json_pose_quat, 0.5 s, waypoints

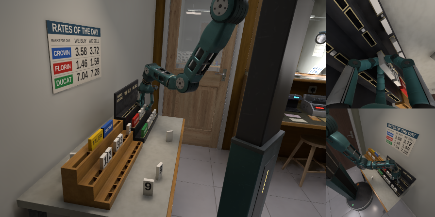R 560 -40 111, -3 13 -99, -89 45 8, 9, tips 0 -10 149, 17 10 153, -7 4 149. Base. Camera -324 753 503, 64 -70 -31, -72 -69 7
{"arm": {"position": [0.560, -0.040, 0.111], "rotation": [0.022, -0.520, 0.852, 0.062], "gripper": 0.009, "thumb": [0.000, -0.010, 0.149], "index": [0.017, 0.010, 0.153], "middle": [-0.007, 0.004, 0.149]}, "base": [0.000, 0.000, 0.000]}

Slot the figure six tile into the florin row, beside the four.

{"arm": {"position": [0.561, -0.039, 0.105], "rotation": [0.047, -0.520, 0.850, 0.065], "gripper": 0.000, "thumb": [0.000, -0.009, 0.148], "index": [0.004, 0.002, 0.146], "middle": [-0.003, 0.002, 0.146]}, "base": [0.000, 0.000, 0.001]}
